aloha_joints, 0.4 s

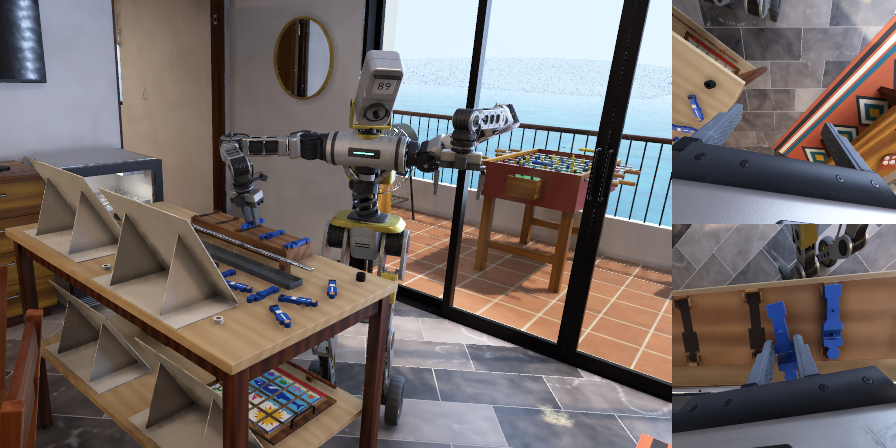R joints 80 74 -85 110 -81 97 -128, 332 -334 96, -29 8 -95, 27 96 0, 27. L joints -26 126 35 97 122 -90 26, 412 347 290, 0 0 -100, 0 100 0, 110. Torso joints 429. Base. Camera 1913 388 610, -93 -25 -29, -27 96 5
[-0.459, 2.194, 0.615, 1.696, 2.125, -1.565, 0.452, 1.00, 1.391, 1.300, -1.490, 1.925, -1.407, 1.689, -2.240, 0.24, 0.429, 0.000, 0.000, 0.000]

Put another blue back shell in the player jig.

[-0.456, 2.190, 0.614, 1.697, 2.123, -1.565, 0.450, 1.00, 1.391, 1.294, -1.490, 1.924, -1.407, 1.690, -2.236, 0.15, 0.429, 0.000, 0.000, -0.134]
